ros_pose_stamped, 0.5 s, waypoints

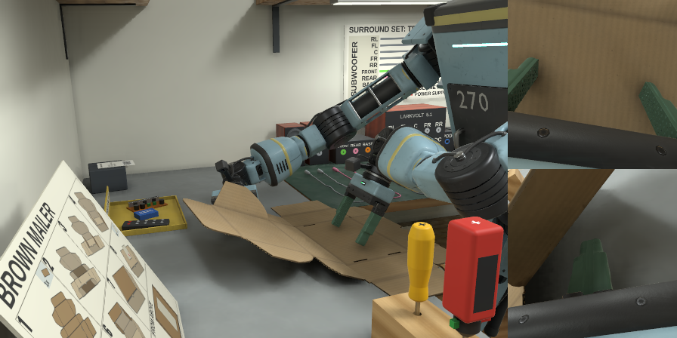R 607 -188 856, 25 94 -24, 95 -29 -14, 0. L 367 -94 841, 50 1 -86, 1 -100 0, 110. Base. Camera 819 807 1230, -25 -94 -24, -96 26 -3
right_pose: {position: {x: 0.6072, y: -0.1880, z: 0.8558}, orientation: {x: -0.658, y: -0.435, z: -0.459, w: 0.409}}
right_gripper: {position: 0.0000}
left_pose: {position: {x: 0.3670, y: -0.0936, z: 0.8410}, orientation: {x: -0.965, y: -0.003, z: -0.261, w: 0.003}}
left_gripper: {position: 0.1100}
base: {forward: 0.0000, left: 0.0000, turn_left: 0.000}

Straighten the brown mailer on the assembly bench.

right_pose: {position: {x: 0.6075, y: -0.1870, z: 0.8573}, orientation: {x: -0.656, y: -0.438, z: -0.457, w: 0.410}}
right_gripper: {position: 0.0002}
left_pose: {position: {x: 0.3678, y: -0.0938, z: 0.8334}, orientation: {x: -0.965, y: -0.003, z: -0.261, w: 0.003}}
left_gripper: {position: 0.1090}
base: {forward: 0.0004, left: 0.0000, turn_left: 0.000}
